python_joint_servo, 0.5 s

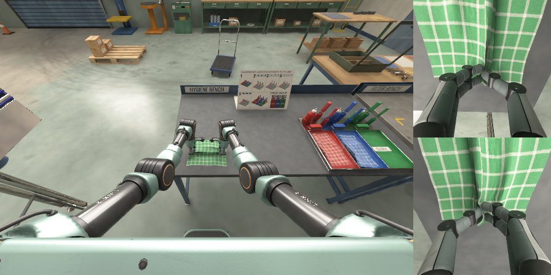R joints 41 -13 37 -10 -79 12, 598 -98 27, 0 1 -100, 100 -2 0, 0, tips 0 -8 145, 12 6 145, -12 8 145. L joints 43 -14 34 -10 -77 11, 601 91 28, 0 -1 -100, -100 1 0, 0, tips 0 7 144, 12 -6 145, -12 -7 145. Torso joints 860. Base. Head 0 52. Camera 130 0 774, 61 0 -79, 0 -100 0
right.servo_j([0.711, -0.233, 0.651, -0.168, -1.373, 0.202])
right.gripper.move(0.000)
right.move_thumb(0.000, -0.008, 0.145)
right.move_index(0.012, 0.006, 0.145)
right.move_middle(-0.012, 0.008, 0.145)
left.servo_j([0.745, -0.243, 0.591, -0.170, -1.347, 0.190])
left.gripper.move(0.000)
left.move_thumb(0.000, 0.007, 0.144)
left.move_index(0.012, -0.006, 0.145)
left.move_middle(-0.012, -0.007, 0.145)
torso.move(0.860)
base.move(0.000, 0.000, 0.000)
head.move(-0.001, 0.908)

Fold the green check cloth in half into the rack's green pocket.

right.servo_j([0.690, -0.240, 0.733, -0.175, -1.434, 0.192])
right.move_thumb(0.000, -0.006, 0.144)
right.move_index(0.012, 0.004, 0.144)
right.move_middle(-0.012, 0.005, 0.144)
left.servo_j([0.721, -0.247, 0.677, -0.176, -1.410, 0.179])
left.move_thumb(0.000, 0.005, 0.143)
left.move_index(0.012, -0.004, 0.145)
left.move_middle(-0.012, -0.004, 0.144)
head.move(-0.001, 0.910)
